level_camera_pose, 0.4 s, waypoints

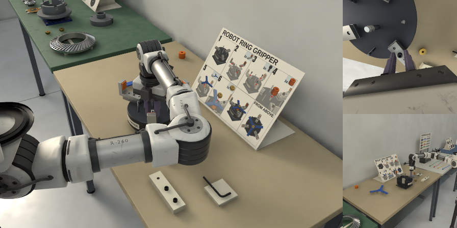R -59 669 887, 1 100 1, 90 0 -44, 22. Base. Camera 796, 0 61 80, 100 -1 0
R485667472501600501590500456022 B500500500

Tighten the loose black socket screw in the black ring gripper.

R485667472501600501598499521000
